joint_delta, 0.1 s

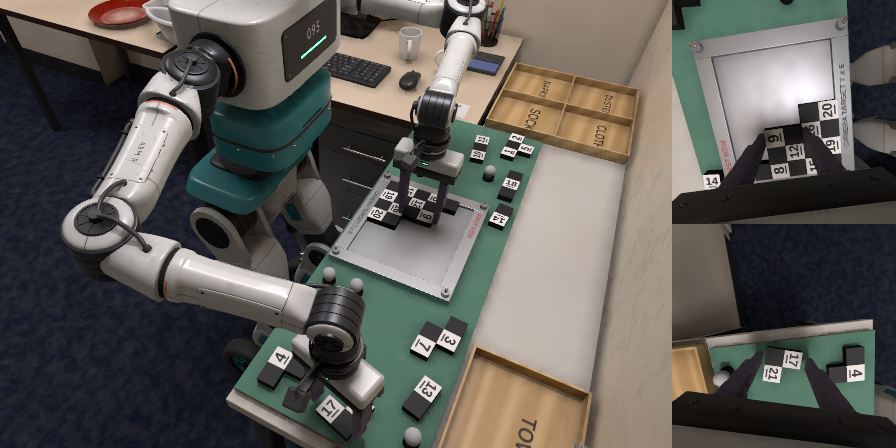R joints 68 74 -77 88 -96 82 119, 444 -484 47, 1 0 -100, -96 27 -1, 78. L joints 85 11 -98 95 -96 82 -6, 405 -11 48, 0 0 -100, -100 1 0, 67. Torso joints 357. Base. Camera 586 -760 788, -32 62 -72, 89 45 -1

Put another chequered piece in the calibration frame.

L500500500499501500499514 B500500500
